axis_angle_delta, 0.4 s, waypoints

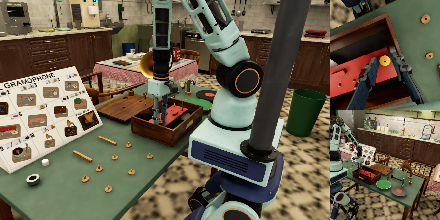R 335 -55 92, 0 0 -100, 11 99 0, 36. Base. Camera -115 661 530, 46 -78 -42, -85 -52 3

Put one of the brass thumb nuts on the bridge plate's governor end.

position: -0.1 0.0 0.0; rotation: 0.00 0.00 1.00 28.4; gripper: 3.6
base: 0.0 -0.1 0.0
